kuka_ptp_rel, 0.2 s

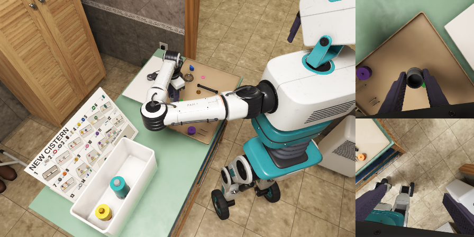R joints 123 48 -86 115 124 -106 73, 336 -191 1179, 0 0 -100, 0 -100 0, 128. L joints 71 84 -76 115 -94 85 138, 366 410 927, 0 0 -100, 96 29 0, 37. Torso joints 398. Base. Camera -344 604 1849, 53 -16 -83, -30 -96 0

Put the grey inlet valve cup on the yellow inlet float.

R: PTP_REL {A1 -0.03, A2 0.03, A3 -0.01, A4 -0.02, A5 -0.03, A6 0.00, A7 -0.06}
L: PTP_REL {A1 -0.06, A2 8.25, A3 1.14, A4 2.41, A5 2.75, A6 -0.10, A7 3.61}
L: GRIP(27.1)
